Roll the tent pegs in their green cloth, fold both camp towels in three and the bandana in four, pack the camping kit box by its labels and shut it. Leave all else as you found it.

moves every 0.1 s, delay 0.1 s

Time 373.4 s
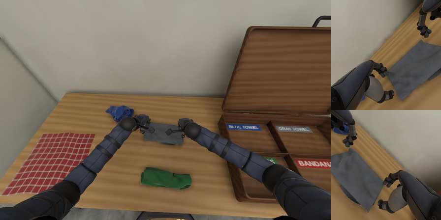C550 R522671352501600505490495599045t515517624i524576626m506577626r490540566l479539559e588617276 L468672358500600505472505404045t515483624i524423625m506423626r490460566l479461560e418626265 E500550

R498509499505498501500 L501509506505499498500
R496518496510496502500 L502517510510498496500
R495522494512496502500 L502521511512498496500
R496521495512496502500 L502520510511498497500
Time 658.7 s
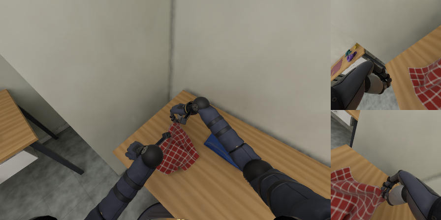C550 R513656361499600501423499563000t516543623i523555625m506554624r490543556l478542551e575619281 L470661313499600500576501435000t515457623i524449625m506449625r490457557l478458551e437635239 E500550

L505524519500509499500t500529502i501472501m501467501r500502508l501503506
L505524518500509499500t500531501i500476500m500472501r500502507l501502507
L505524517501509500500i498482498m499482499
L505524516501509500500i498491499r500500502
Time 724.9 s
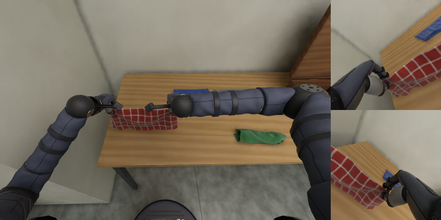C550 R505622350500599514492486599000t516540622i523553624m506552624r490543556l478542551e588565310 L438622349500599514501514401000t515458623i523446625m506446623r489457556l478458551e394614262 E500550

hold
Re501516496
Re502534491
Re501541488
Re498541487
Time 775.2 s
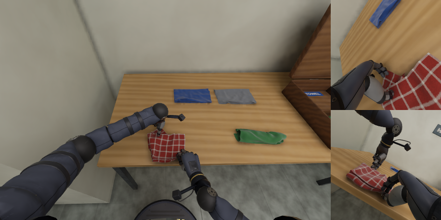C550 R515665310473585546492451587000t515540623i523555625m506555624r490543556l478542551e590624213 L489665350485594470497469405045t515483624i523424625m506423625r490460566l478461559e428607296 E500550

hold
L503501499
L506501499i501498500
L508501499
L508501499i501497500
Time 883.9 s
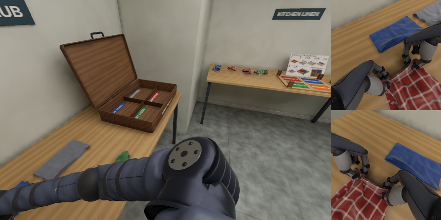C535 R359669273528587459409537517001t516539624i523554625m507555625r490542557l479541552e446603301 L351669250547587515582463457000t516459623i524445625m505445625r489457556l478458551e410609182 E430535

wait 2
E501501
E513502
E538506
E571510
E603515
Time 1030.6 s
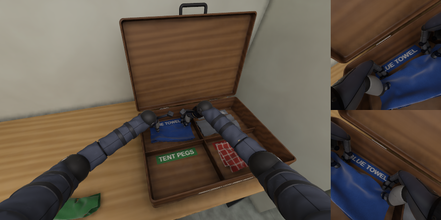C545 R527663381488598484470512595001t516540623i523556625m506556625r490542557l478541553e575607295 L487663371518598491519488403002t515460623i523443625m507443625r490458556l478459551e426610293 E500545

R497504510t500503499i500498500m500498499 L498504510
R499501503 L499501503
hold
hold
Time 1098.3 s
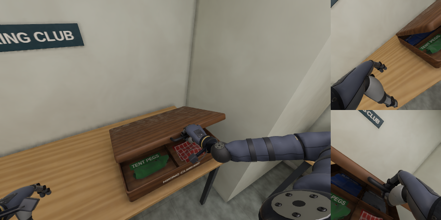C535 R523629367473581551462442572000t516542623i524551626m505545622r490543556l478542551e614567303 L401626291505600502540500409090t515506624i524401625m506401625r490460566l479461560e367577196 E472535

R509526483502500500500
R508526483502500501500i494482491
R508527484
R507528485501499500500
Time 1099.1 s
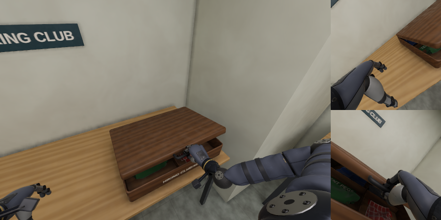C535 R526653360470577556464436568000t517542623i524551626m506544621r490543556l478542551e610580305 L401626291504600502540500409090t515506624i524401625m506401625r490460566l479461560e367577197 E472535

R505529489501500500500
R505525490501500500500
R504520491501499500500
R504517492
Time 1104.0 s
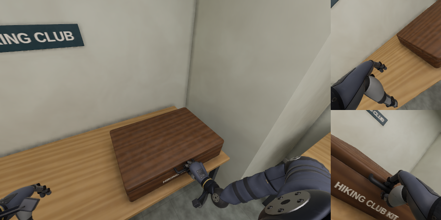C535 R528677357469574559466433566008t516535623i524561627m506555623r490542557l478541551e603596305 L401626291504600502540500409090t515506624i524401625m506401625r490460566l479461560e367577197 E472535

Rt499491501i499508499m500521500r500499503l501498504
Ri500501500m500505501r500500502l501499504
R501499498t500499500m500497501r500500502l501499504
R502494495i500498500m500494501r500500502
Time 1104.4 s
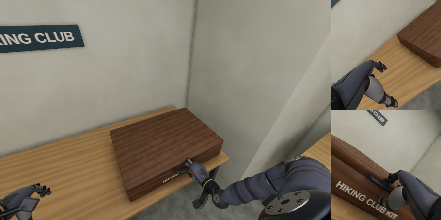C535 R529677356469574559465433566037t515523625i524573625m506576624r490541561l479539557e603596305 L401626291504600502540500409090t515506624i524401625m506401625r490460566l479461560e367577198 E472535

R504490492r500500502
R505488490r500500502l500500501
R505487489r500500502
R505488490r500500502
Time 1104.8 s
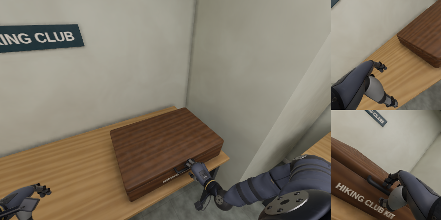C535 R530672353469574559465433566034t515523624i523571625m506571625r490541564l479539559e606592304 L401626291504600502540500409090t515506624i524401625m506401625r490460566l479461560e367577198 E472535

R504491493
R502496496
R501499499
hold
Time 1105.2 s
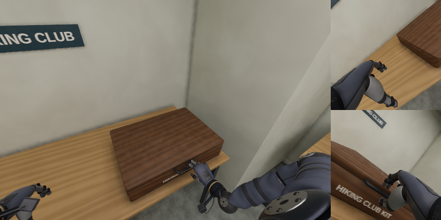C535 R532669350469574559465433566034t515522624i523571625m506571625r490541566l479539560e608589303 L401626291504600502540500409090t515506624i524401625m506401625r490460566l479461560e367577198 E472535

hold
R506489493t500491500i500509500m500509500
R512478485t500483500i500517500m500517500
R514475482t500476500i500524500m500523500
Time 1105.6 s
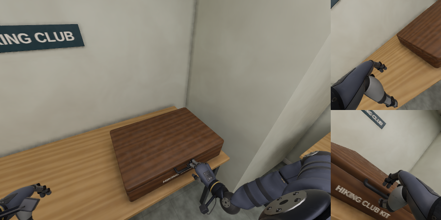C535 R535664347469575559465433566051t515514625i524580625m506580625r490541566l479539560e611585302 L401626291504600502540500409090t515506624i524401625m506401625r490460566l479461560e367577198 E472535

R514475483t500480500m500519500
R514475483i500511500
R513475483
R513475484
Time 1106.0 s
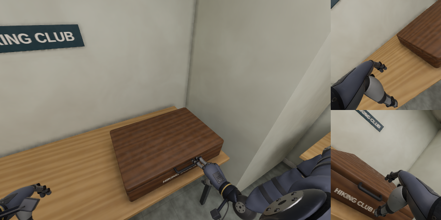C535 R541653339469575559465433566090t515494625i524599626m506599625r490541566l479539560e616573300 L401626291504600502540500409090t515506624i524401625m506401625r490460566l479461560e367577198 E472535

R514475484
R514475483
R513478484
R508486490
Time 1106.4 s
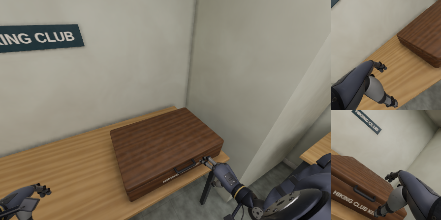C535 R547643332469574559465433566090t515494625i524599626m506599625r490541566l479539560e618561298 L401626291504600502540500409090t515506624i524401625m506401625r490460566l479461560e367577198 E472535

hold
hold
hold
hold
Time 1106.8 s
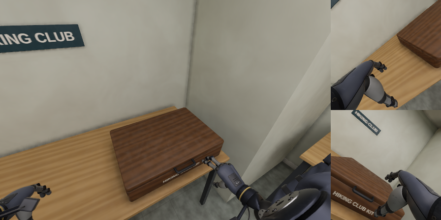C535 R547641331469574559465433566090t515494625i524599626m506599625r490541566l479539560e619559298 L401626291504600502540500409090t515506624i524401625m506401625r490460566l479461560e367577198 E472535

hold
hold
hold
hold
hold
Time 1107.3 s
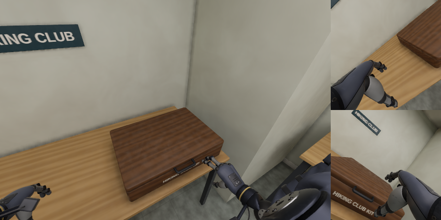C535 R547641331469574559465433566090t515494625i524599626m506599625r490541566l479539560e619559298 L401626291504600502540500409090t515506624i524401625m506401625r490460566l479461560e367577198 E472535

hold
hold
hold
hold
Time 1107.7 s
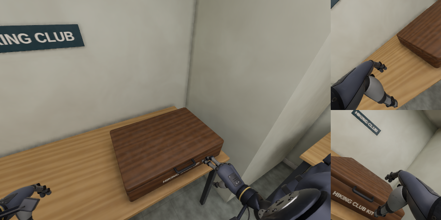C535 R547641331469574559465433566090t515494625i524599626m506599625r490541566l479539560e619559298 L401626291504600502540500409090t515506624i524401625m506401625r490460566l479461560e367577198 E472535

hold
hold
hold
hold
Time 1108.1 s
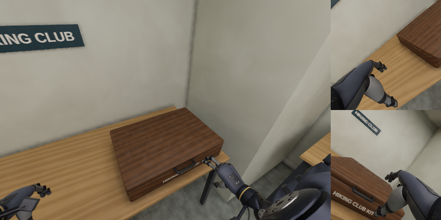C535 R547641331469574559465433566090t515494625i524599626m506599625r490541566l479539560e619559298 L401626291504600502540500409090t515506624i524401625m506401625r490460566l479461560e367577198 E472535

done
